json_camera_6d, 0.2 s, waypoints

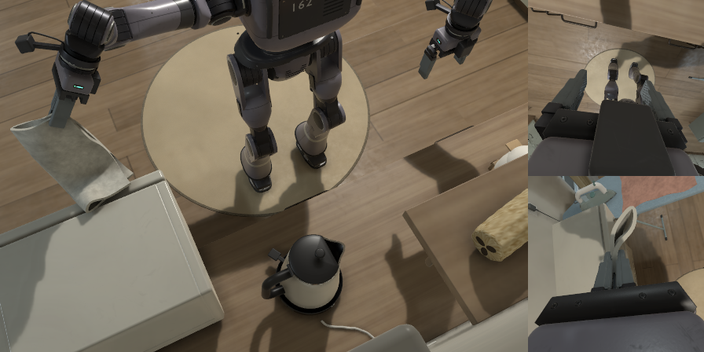R -397 -111 927, -49 73 48, -41 -68 61, 8. L 439 -275 1190, 2 44 90, -91 39 -17, 94. Camera 2121, -2 -44 -90
{"right": {"position": [-0.397, -0.111, 0.927], "rotation": [-0.772, -0.101, -0.628, -0.407, -0.680, 0.610], "gripper": 0.008}, "left": {"position": [0.439, -0.275, 1.190], "rotation": [0.423, 0.810, -0.406, -0.906, 0.387, -0.171], "gripper": 0.094}}

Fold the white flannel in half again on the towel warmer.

{"right": {"position": [-0.431, -0.137, 0.944], "rotation": [-0.791, -0.236, -0.564, -0.373, -0.546, 0.751], "gripper": 0.007}, "left": {"position": [0.439, -0.275, 1.189], "rotation": [0.423, 0.810, -0.406, -0.906, 0.387, -0.171], "gripper": 0.094}}
